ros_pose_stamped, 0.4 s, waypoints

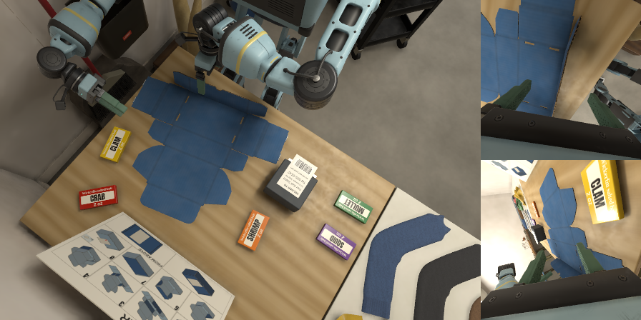R 578 -205 917, 0 87 -50, 0 -50 -87, 61. L 344 -36 912, 16 2 -99, -98 -10 -16, 110. Base. Camera 775 265 1766, -27 -10 -96, -48 88 4
right_pose: {position: {x: 0.5779, y: -0.2055, z: 0.9166}, orientation: {x: -0.865, y: 0.002, z: -0.002, w: 0.501}}
right_gripper: {position: 0.0606}
left_pose: {position: {x: 0.3445, y: -0.0356, z: 0.9115}, orientation: {x: -0.739, y: 0.668, z: -0.054, w: 0.061}}
left_gripper: {position: 0.1100}
base: {forward: 0.0000, left: 0.0000, turn_left: 0.000}

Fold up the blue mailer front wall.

right_pose: {position: {x: 0.5781, y: -0.2054, z: 0.9163}, orientation: {x: -0.865, y: 0.002, z: -0.001, w: 0.501}}
left_pose: {position: {x: 0.3198, y: -0.0355, z: 0.9117}, orientation: {x: -0.739, y: 0.669, z: -0.053, w: 0.061}}
base: {forward: 0.0240, left: 0.0000, turn_left: 0.000}
